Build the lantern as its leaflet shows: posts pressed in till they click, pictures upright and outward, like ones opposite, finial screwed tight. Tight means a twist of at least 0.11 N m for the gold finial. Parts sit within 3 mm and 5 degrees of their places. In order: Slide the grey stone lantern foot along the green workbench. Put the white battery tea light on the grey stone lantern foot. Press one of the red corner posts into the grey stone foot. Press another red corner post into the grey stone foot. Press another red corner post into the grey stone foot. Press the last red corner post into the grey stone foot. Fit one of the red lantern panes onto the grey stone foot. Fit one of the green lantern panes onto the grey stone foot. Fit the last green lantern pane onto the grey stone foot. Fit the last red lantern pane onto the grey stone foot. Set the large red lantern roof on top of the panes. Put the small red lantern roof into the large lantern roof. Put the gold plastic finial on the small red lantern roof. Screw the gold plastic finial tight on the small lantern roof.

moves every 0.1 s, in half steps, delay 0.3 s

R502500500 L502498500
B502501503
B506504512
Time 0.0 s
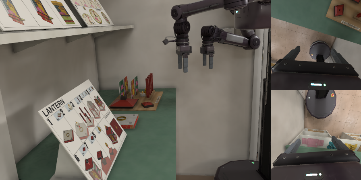C514 R611571647500600500505500400110e691541679 L561561581500600500494500600110e607479526

B511508525
B517512537
B522515547
B526519556
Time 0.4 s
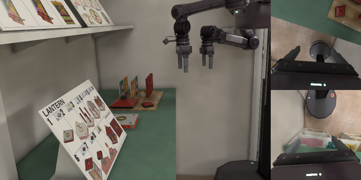C514 R608571643500600500509500400110e687541677 L560561575500600500491500600110e608479522

R502498498 L502500498 B529522564
B532524570
B533525574
B534525576
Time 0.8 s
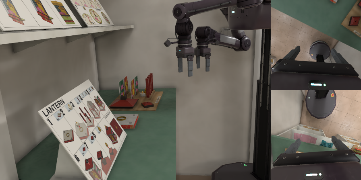C514 R593571617500600500528500404110e668541668 L560561541500600500472500596110e616479502

B534525576
B533525574
B530524569
B528521563
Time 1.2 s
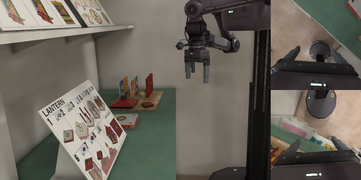C514 R585571588500600500547500412110e644541651 L567561507500600500453500588110e632479477

B525518554
B521514545
B515511534
B510507522
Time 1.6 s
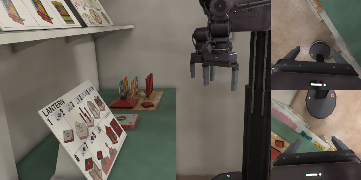C514 R582571556500600500565500424110e628540632 L582561472500600500435499576110e650479459

B505503510
hold
hold
hold
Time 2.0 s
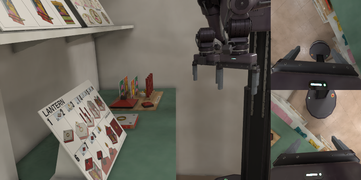C514 R583571547500600500569500427110e623540625 L587561464500600500431499572110e657479453

hold
hold
hold
R500498498498498502500
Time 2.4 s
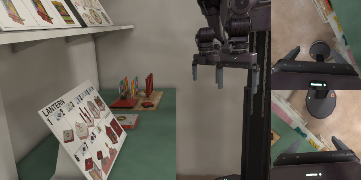C514 R582571548500600500569500427110e623541624 L587561465500600500431500572110e657479453

R497494492496496503500
R494490483493494505500
R491486473491492509500
R489482460488488513500
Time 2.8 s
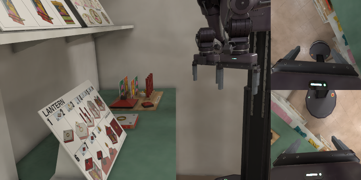C514 R582570547499600499570500428110e622541624 L587561465500600500431500572110e657479453

R486478452486486514500
R487472444482484516500
R488466438479480519500
R491460432477476521500e451510473
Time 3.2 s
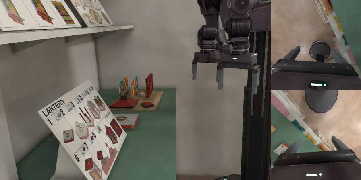C514 R579566536489599488576501436110e616543622 L587561465500600500431500572110e657479453

R495456429477474521500e450508469
R502452426475472523500e442506468
R506450426475468525500e433502469
R512448427477466525500
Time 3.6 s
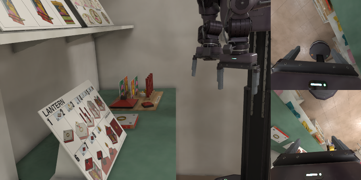C514 R577557521477592469587505450110e604545617 L587561465500600500431500572110e657479453

R517450432479464525500
R522454438479460525500
R527458447482458526500
R528466455486458526500e420472465
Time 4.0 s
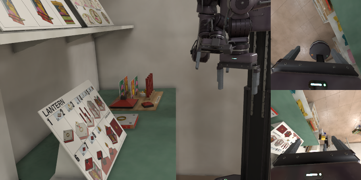C514 R579547506471582450594515470110e587544610 L587561465500600500431500572110e657479453

R527476463490458527500e416464465
R521488475494458528500e415456469
R514500486501458526500e417450473
R504510497507460527500e423442476
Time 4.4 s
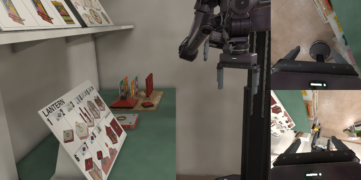C514 R585540496474570433594533498110e569538603 L587561465500600500431500572110e657479453

R502516500509462523500e426434478
R510518499512460518500e433432475
R514518502514458514500e443430472
R509522507519460513500e445426473 L502498502
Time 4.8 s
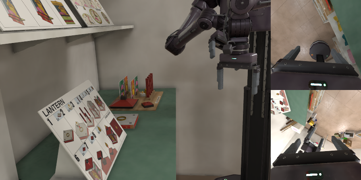C514 R586543493483568429580551530110e551525598 L587561465500600500431500572110e657479453

R498526514523464511500e451422473
R485524522525468509500e454418482
R470522532527472510500e459416491
R459520539527476510500e469416494
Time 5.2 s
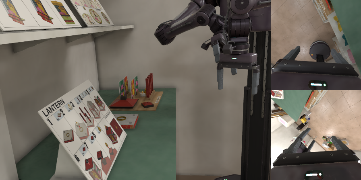C514 R587548495496578437562551559110e539509592 L587561465500600500431500572110e657479453

R450516542529482510500e472418494
R444508545529488508500e478418497
R439502547529492506500e481422504
R437496548528496504500e487428508
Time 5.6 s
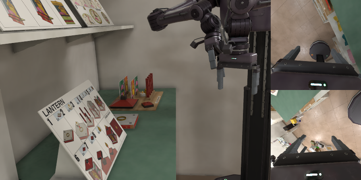C514 R579552502499588452549542576110e531491591 L587561465500600500431500572110e657479453

R437490550526500503500e491430511
R439484550524502503500e494434511
R443478549522504501500e498438514
R449476548522506501500e501444510
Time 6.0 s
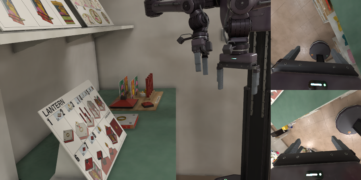C514 R563551514497596473545525586110e528475593 L587561465500600500431500572110e657479453

R454474544518508500500e502452512
R459472539516508498500e502458514
R465472536514508498500e505460511
R472474533512508498500e505464509
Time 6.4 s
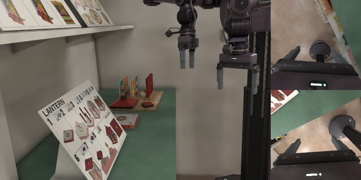C514 R552546523497599488549512586110e528462597 L587561465500600500431500572110e657479453

R476476527510508497500e505470507
R483478524508506497500e505474505
R487482521506506497500e506478503
R490484515
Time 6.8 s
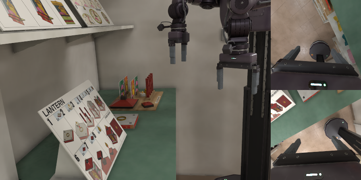C514 R545541530499600497555503584110e529454601 L587561465500600500431500572110e657479453

R494488511502502498500
R497494508502502500500
hold
hold
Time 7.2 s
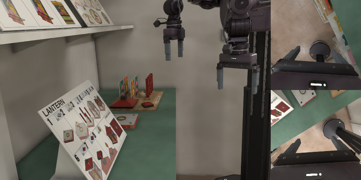C514 R543538533500600499557500582110e529451603 L587561465500600500431500572110e657479453

R504498501
hold
R504498503
R506496503
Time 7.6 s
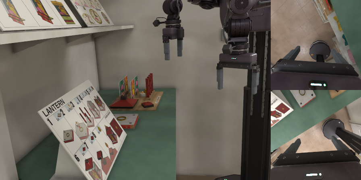C514 R543538533500600500557500582110e530451603 L587561465500600500431500572110e657479453

hold
R504498503
hold
hold
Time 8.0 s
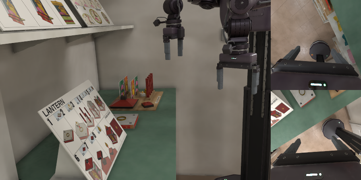C514 R544537533500600500557500582110e530451603 L587561465500600500431500572110e657479453

R502500502 L502500502
R502510502e501508494 L502510502e496512501
R502526502e501524494 L502526502e496528501
R502540500e501540494 L502540500e496540501
R502550500e499548494 L502550500e496546501
R502548500e499546494 L502546500e496546501
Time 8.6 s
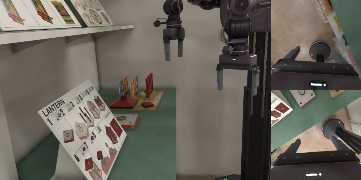C514 R544542533500600500557500582110e530453603 L587566465500600500431500572110e657482453

R502540502e501542494 L502540502e496542501
R502538502e501542496 L502538502e496542501
R504540503e501544496 L504540503e496544501
R504536503e501542496 L502534502e496542501
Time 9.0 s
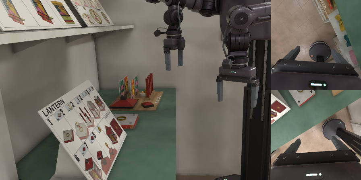C514 R543551533500600500557500582110e530463603 L586575465500600500431500572110e657492453

R502522500e501530496 L502522500e496530501
hold
hold
hold
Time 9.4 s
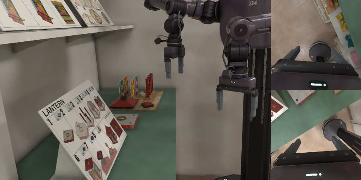C514 R543559533500600500557500582110e530471603 L587582465500600500431500572110e657500453

hold
R502500502
R496504503500498500500
R485510506500494500500e502496500
